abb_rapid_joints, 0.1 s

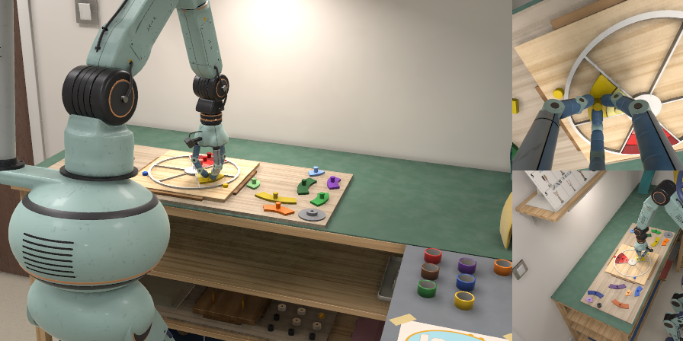R joints 11 34 120 5 18 -58, 385 -84 42, 0 0 -100, 74 67 0, 13, tips 0 -15 145, 13 7 145, -12 6 146. Torso joints 266. Base. Camera -1238 -747 734, 89 29 -36, 32 -95 2
MoveAbsJ [11.3,34.2,119.9,5.3,17.6,-58.1], vmax, fine, tool0;
g_MoveTo 12.9;
Set_thumb [0.0,-14.8,145.4];
Set_index [12.9,7.0,145.5];
Set_middle [-12.4,6.4,145.5];
Set_torso [265.8];
Set_base [0.0,0.0,0.0];

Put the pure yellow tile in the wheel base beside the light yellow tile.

MoveAbsJ [11.4,32.5,120.3,5.0,19.0,-57.8], vmax, fine, tool0;
g_MoveTo 19.9;
Set_thumb [0.0,-18.8,146.5];
Set_index [15.9,9.0,146.5];
Set_middle [-15.4,8.4,146.6];
